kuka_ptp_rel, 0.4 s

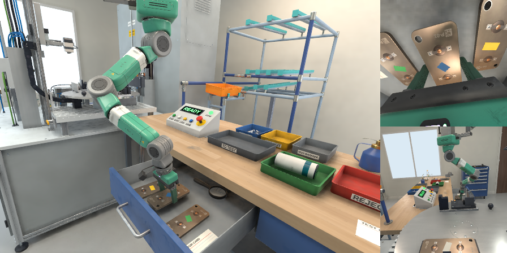R joints -28 56 -124 91 61 -60 -71, -9 354 42, -16 -8 -98, 44 -90 0, 77. Torso joints 222. Camera 103 1000 528, -27 -92 -28, -96 27 5

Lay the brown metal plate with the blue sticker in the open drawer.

PTP_REL {A1 -1.49, A2 -1.55, A3 -0.40, A4 -3.80, A5 0.06, A6 2.06, A7 -1.24}
GRIP(66.6)
